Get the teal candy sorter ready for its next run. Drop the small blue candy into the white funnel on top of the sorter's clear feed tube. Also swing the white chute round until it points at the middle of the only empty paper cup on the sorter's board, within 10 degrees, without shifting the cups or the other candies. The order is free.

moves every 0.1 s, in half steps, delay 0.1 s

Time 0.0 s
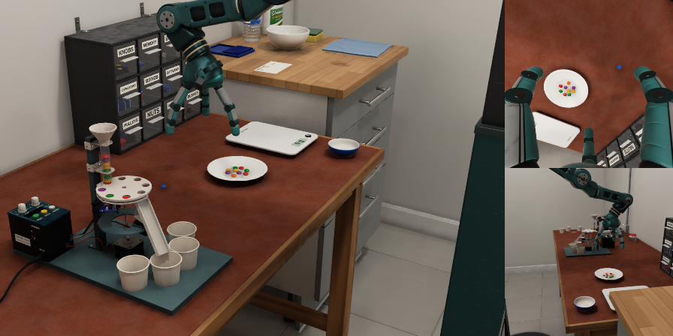C524 R475623593500600500413500549148t500416653i573542653m427542653e516540578

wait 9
R500500500500502500500
R496496500500510500500t500506500i495497500m505497500
R492492499500522500500t500512500i490494500m510494500
R488486499500534500500t500511500i490494500m510494500
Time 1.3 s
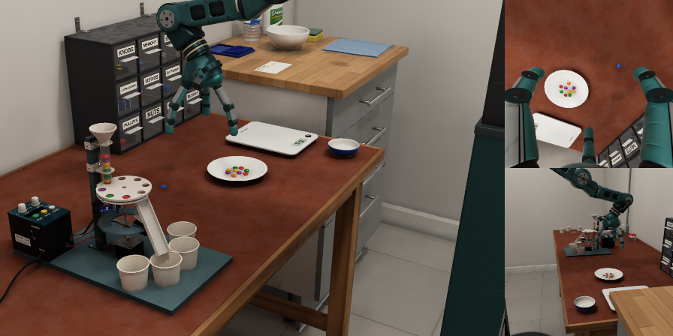C524 R474623593500600500416500554143t500420653i569540653m431540653e516540578

R486484499500544500500t500508500i491495500m509495500
R484482499500550500500t500506500i491495500m509495500
R482484497498554500500t500505500i491495500m509495500
R480484496498554500500t500506500i491495500m509495500
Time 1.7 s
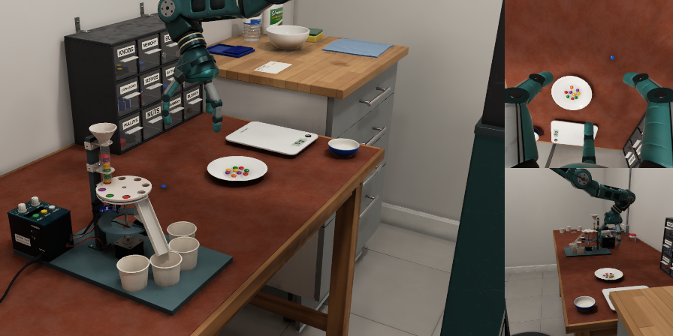C524 R471619593500600500439500579116t500432653i557533653m443533653e517540580

R478486498500554500500t500507500i491495500m509495500
R476488498500556502500t500508500i490494500m510494500
R476492498500556502500t500508500i490494500m510494500
R474496498500554500500t500508499i490494497m510494497
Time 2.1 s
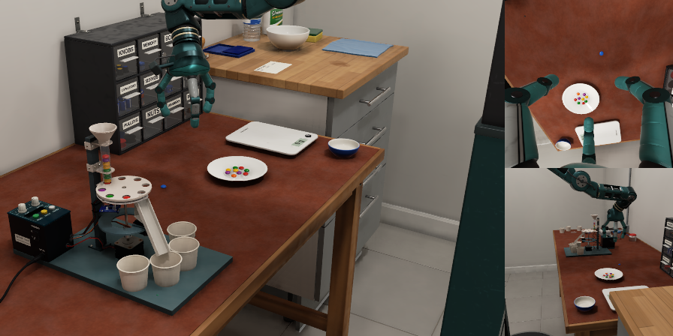C524 R466616592500600500476500597092t500441653i545526653m455526653e519543581

R472498498500554500500t500508500i490494492m510494492
R474502498500554502500t500508500i490494488m510494488
R476508496500554502500t500510497i490494487m510494487
R476512496500554500500t500512492i490494492m510494492
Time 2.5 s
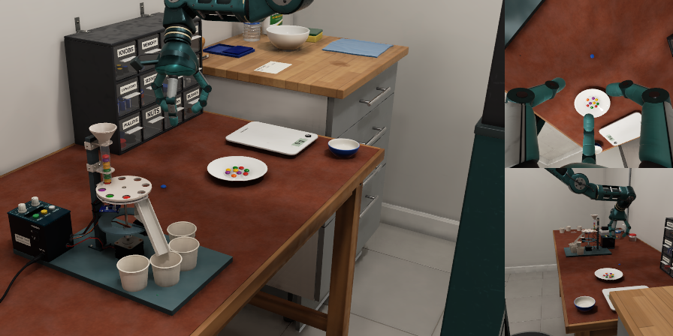C524 R461616592500600500517500599064t500451653i531518643m469518643e521545580

R478514498500554500500t500511489i492496496m508496496
R478516498500554502500t500512488i498499499m502499499
R478516498502554502500t500511491i498499499m502499499
R480518496502554500500t500508496
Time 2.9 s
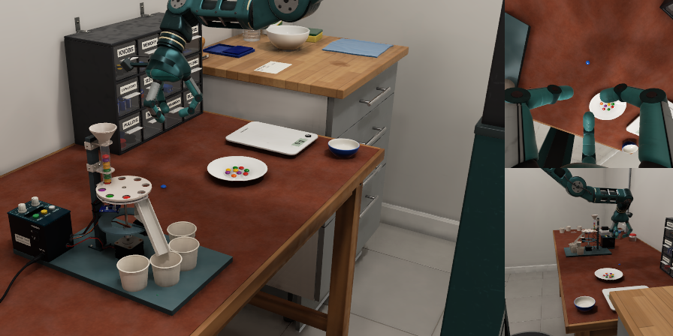C524 R456619591500600500555500583041t500468639i523514637m477514637e523549578

R482520497500554502500t500503500
R484520499500550502500t500497503i494496497m506496497
R486516499500546500500t500494502i499500500m501500500
R490512499502536500500t500502499
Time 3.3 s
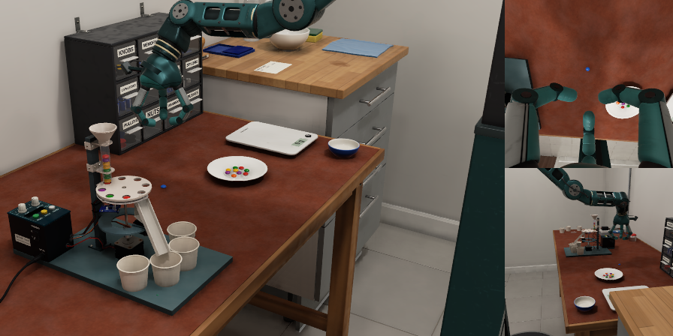C524 R452623591500600500583500556034t500471639i520511635m480511635e526553575

R494510500502526502500t500506497
R496506500
R500502500500504500500t500502499
R500500500
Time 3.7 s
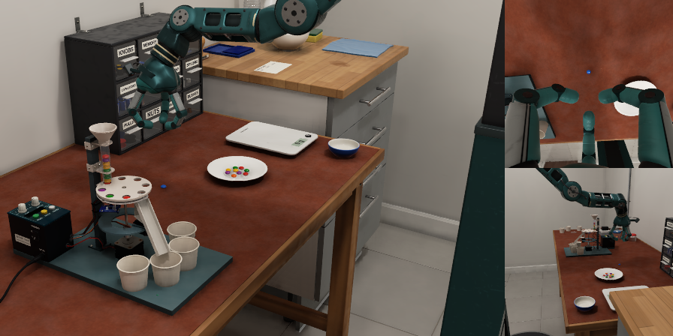C524 R451625591500600500591500542033t500475636i521512636m479512636e527554573

hold
hold
R500508500e500508500
R500520500e500520500
R500532500e500534500
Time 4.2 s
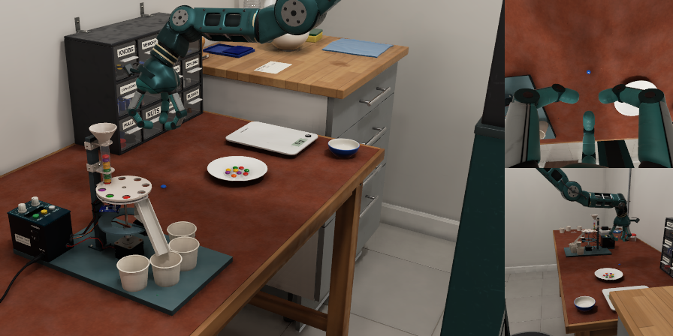C524 R451626591500600500591500542033t500475636i522512636m478512636e526555573

R500544500e500540500
R500554500e498540502
R500550500e498540502
R500542500e500542500
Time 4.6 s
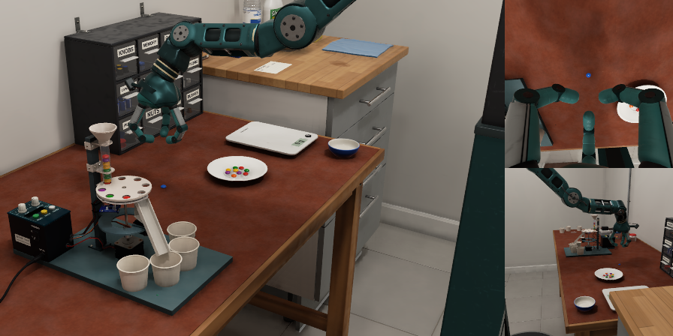C524 R451635591500600500591500542033t500475636i522512636m478512636e526562573

R500538500e500542500
R500538500e500540500
R500540500e500540500
R500542500e500540500
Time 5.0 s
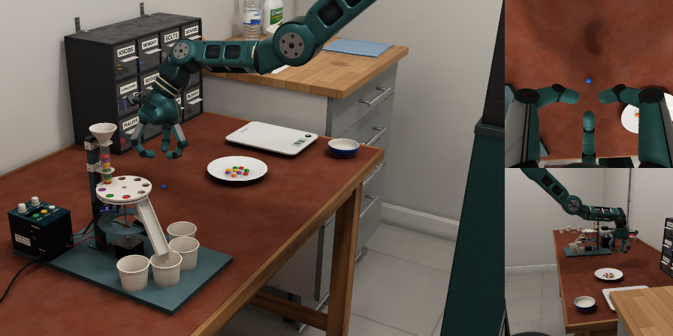C524 R451644591500600500591500542033t500475636i522512636m478512636e526571573

R500538500e500540500
R500538500e500540500
R500538500e500540500
R500536500e502542500
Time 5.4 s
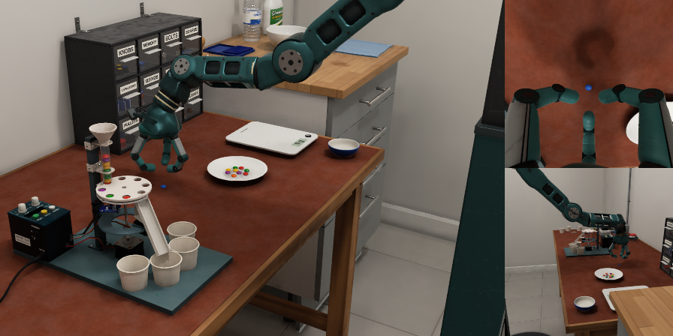C524 R451653591500600500591500542033t500475636i522512636m478512636e526580573

R500524500e504542498
R500512500e502526498
hold
hold
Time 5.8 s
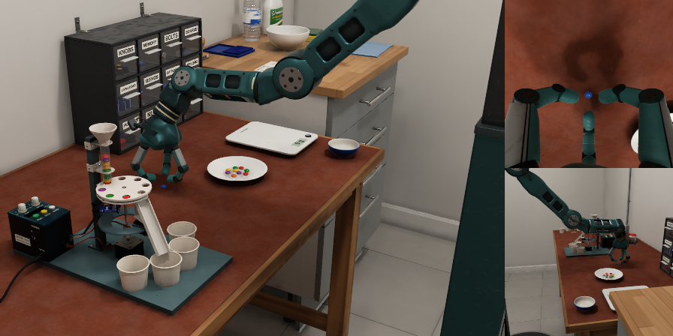C524 R451659591500600500591500542033t500475636i522512636m478512636e527588573

hold
hold
R504516494
R509530491500498500500
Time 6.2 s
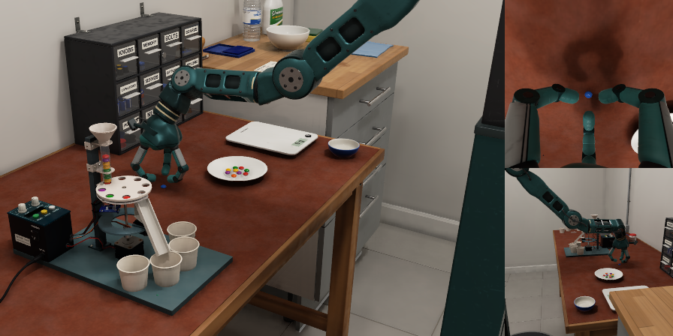C524 R451659591500600500591500542033t500475636i522512636m478512636e526588573

R509530493
R502520498
R500514500
R500510500
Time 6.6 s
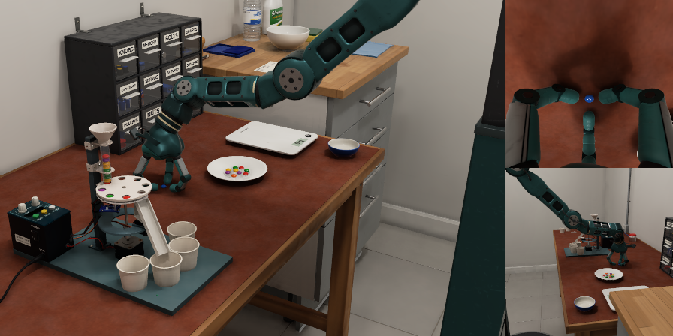C524 R452664589500600500591500543033t500475636i522512636m478512636e527588573

R500508500
hold
hold
Rt500502501i498499501m502499501
Rt500504501i496498501m504498501
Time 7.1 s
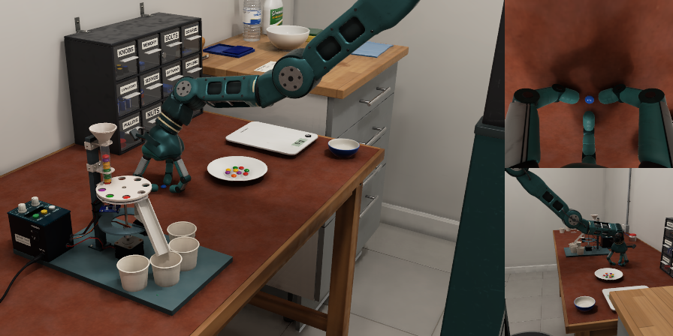C524 R452664589500600500591500543033t500475636i521512636m478513636e526587573

hold
Rt500504500i496498500m504498500
Rt500503500i496498500m504498500
Rt500503500i496498500m504498500
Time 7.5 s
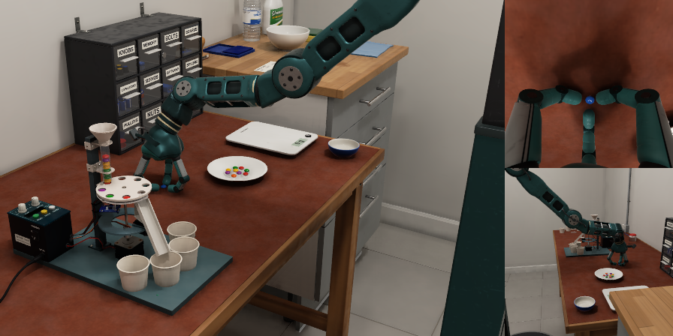C524 R452664589500600500591500543024t500480636i518510636m482510636e526587573

Rt500503500i496498500m504498500
Rt500503501i496498501m504498501
Rt500503501i496498501m504498501
Rt500504501i496498501m504498501
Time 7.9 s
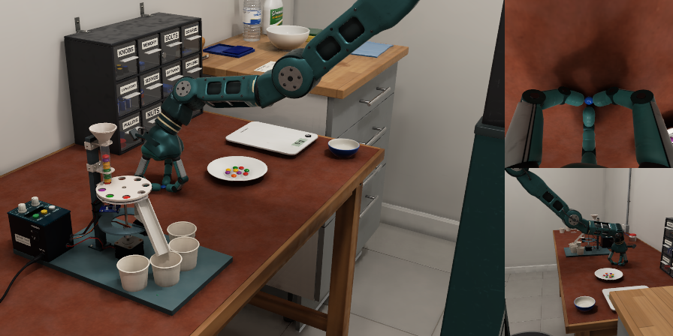C524 R452664589500600500591500543015t500483636i513508636m486508636e526587573

Rt500504500i496498500m504498500
Rt500504500i496498500m504498500
Rt500499500i499500500m501500500
Rt500501499i497498498m502499498
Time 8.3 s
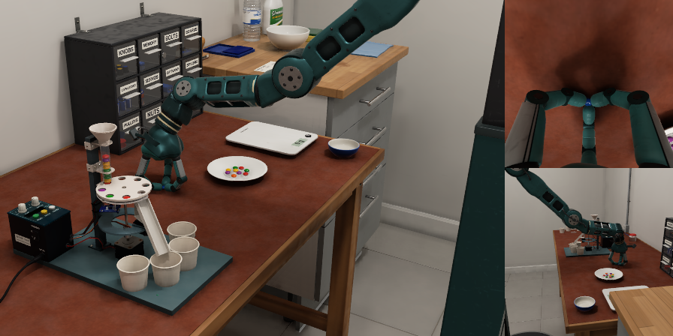C524 R452664589500600500591500542009t500486637i511506637m490506637e526587573

Rt500503498i496497497m504498497
R502506500
R504492500
R502474498
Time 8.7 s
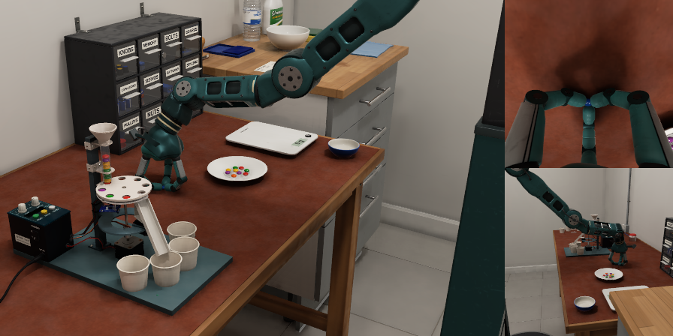C524 R452664589500600500590500543008t500487636i510506636m490506635e526587573

R499452490
R496434480t500503498i496497497m504497497
R495420463500498500500i495497496
R492412449t500504497i494496496m505497496
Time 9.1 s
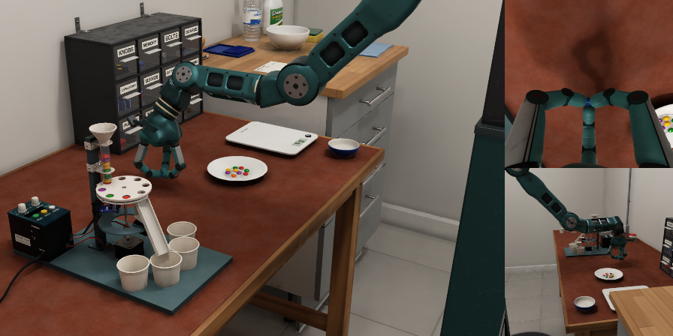C524 R451653586500600500590500543007t500487636i510506636m490506636e529590571

R489412439500498498500
R487416435500496498500
R486420433
R486422429
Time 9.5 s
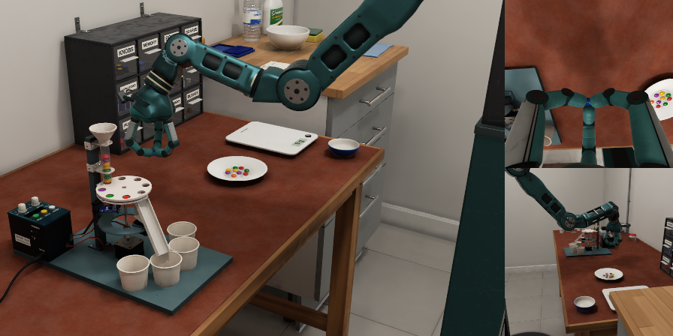C524 R449634573500600501589500545007t500487636i510506636m490506636e528591565

R484422426498498498500
R484422426498496498500
R484424428500496500500
R484424430500496500500
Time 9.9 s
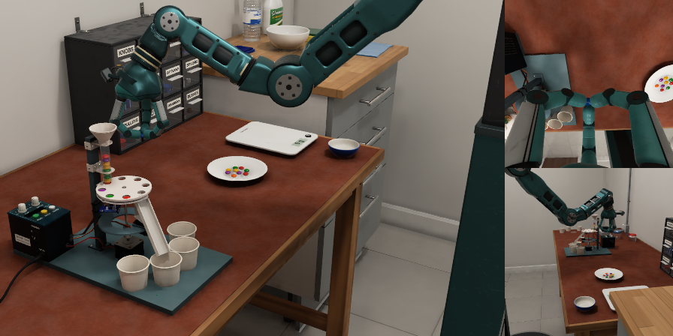C524 R446617557500600500589500547007t500487636i510506636m490506636e522587559

R484422428
R484422426500498500500
R484428422500496500500
R483434416
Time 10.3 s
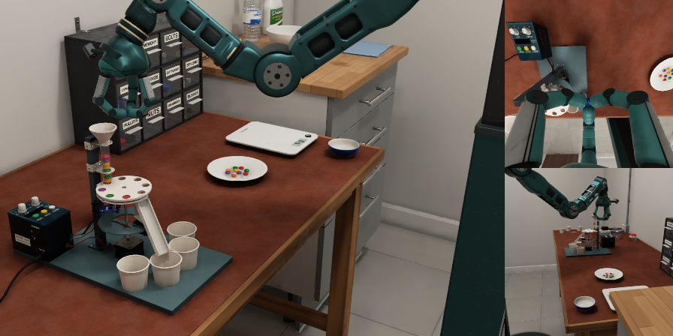C524 R442600542500600500588500548007t500487636i510506636m490506636e514579551

R480450408500498498500
R480468406500498498500
R483494418500496500500
R487516437
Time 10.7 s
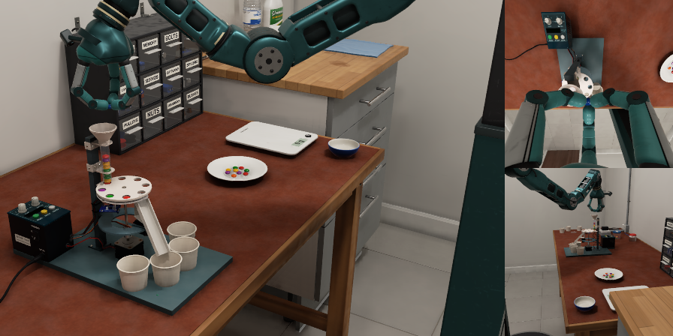C524 R438591522501600501587499550007t500487636i510506636m490506636e508569540

R493524463
R497520486
R500512498
hold
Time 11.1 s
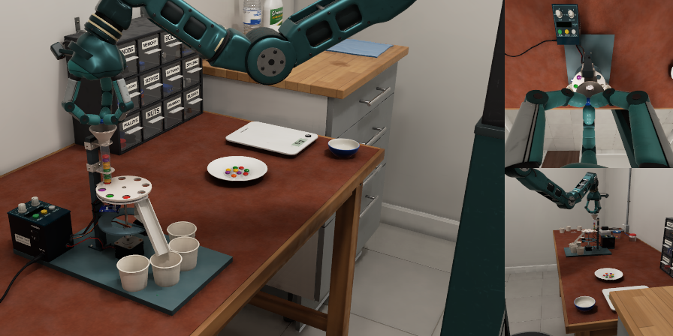C524 R437596515501600501586499551007t500487636i510506636m490506636e508568535

hold
R500498500t500503498i496497497m504497498
R500496500t500501499i498499499m501499499
R500492500500496502500t500499500i501500500m499500500
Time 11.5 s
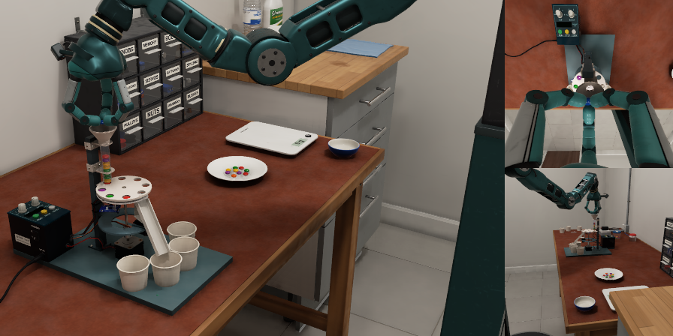C524 R437595515501600500586499551007t500487636i510506636m490506636e509569535

R502484498498494502500t500498500i501501500m499501500
R506464497498488502500t500498500i502501500m498501500
R515442491498482504500t500496500i505503500m495503500
R534434475498474506500t500491500i509505500m491505500
